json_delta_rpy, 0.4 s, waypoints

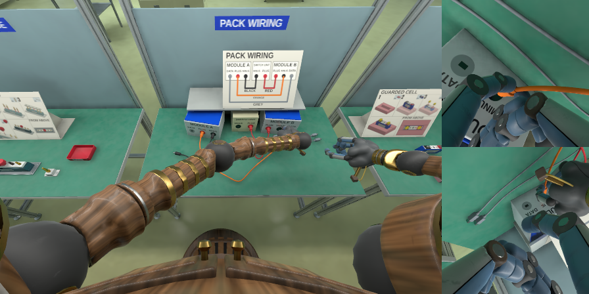R 545 -546 205, 65 30 -70, 63 29 72, 0, tips 0 35 115, 25 0 179, 0 -8 139, -25 0 179. L 726 -375 62, 65 -3 -76, -76 4 -65, 0, tips 0 -34 114, 12 0 178, 0 8 139, -12 0 178. Base. Head 0 56. Camera 107 -7 878, 56 0 -83, 0 -100 0

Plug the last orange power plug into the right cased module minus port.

{"right": {"position": {"x": -0.2, "y": 0.1, "z": 0.1}, "thumb": {"thumb_x": 0.0, "thumb_y": -0.6, "thumb_z": 6.1}, "index": {"index_x": 0.0, "index_y": 0.3, "index_z": 0.4}, "middle": {"middle_x": 0.2, "middle_y": -7.8, "middle_z": -12.3}, "ring": {"ring_x": -0.2, "ring_y": -0.1, "ring_z": 0.4}}, "left": {"position": {"x": 4.4, "y": 0.3, "z": 0.1}, "rotation": {"roll": -0.1, "pitch": -0.1, "yaw": -0.1}, "thumb": {"thumb_x": 0.0, "thumb_y": -0.2, "thumb_z": 7.2}, "index": {"index_x": -12.1, "index_y": -0.2, "index_z": -6.7}, "middle": {"middle_x": 0.3, "middle_y": 7.0, "middle_z": -11.9}, "ring": {"ring_x": 12.9, "ring_y": -0.1, "ring_z": -7.8}}}
